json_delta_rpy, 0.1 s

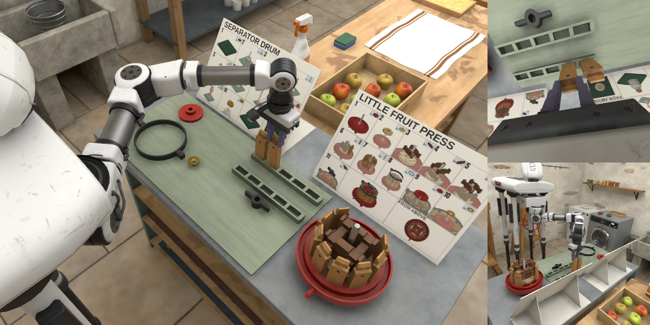R 781 -24 147, 0 0 -100, 1 100 0, 29. Base. Camera 157 -489 931, 48 45 -75, 70 -71 2

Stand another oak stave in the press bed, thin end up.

{"arm": {"position": {"x": 0.1, "y": -8.2, "z": 13.7}, "rotation": {"roll": 0.0, "pitch": 0.0, "yaw": 2.9}, "grip": 0.00}}
